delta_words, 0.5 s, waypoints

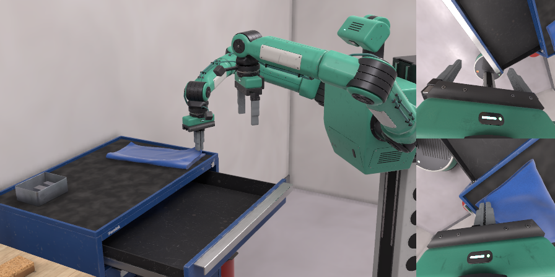R -50 700 1920, 0 100 0, -82 0 -57, 3. L 104 477 1569, 0 100 0, -25 0 97, 110. Camera 1702, -1 33 94, 100 3 0

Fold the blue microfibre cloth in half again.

R left 6 down 12 near 4 open 11 L right 0 tipaway 0
